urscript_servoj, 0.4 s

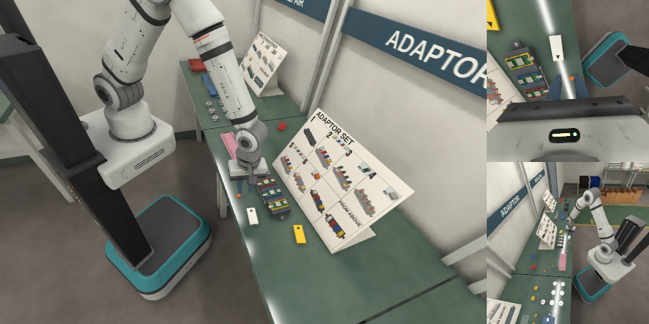R joints 81 34 116 0 29 52, 131 -467 908, 0 0 -100, -72 69 0, 25. Torso joints 555. Base. Camera -262 -694 1480, 61 37 -70, 58 -81 7
servoj([1.4198, 0.5988, 2.0264, 0.0040, 0.5140, 0.9154])
rq_move(198)
set_torso([0.555])
set_base([0.000, 0.000, 0.0000])

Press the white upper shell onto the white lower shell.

servoj([1.4316, 0.6229, 1.9750, 0.0038, 0.5422, 0.9037])
rq_move(151)
set_base([0.000, 0.000, -0.0001])
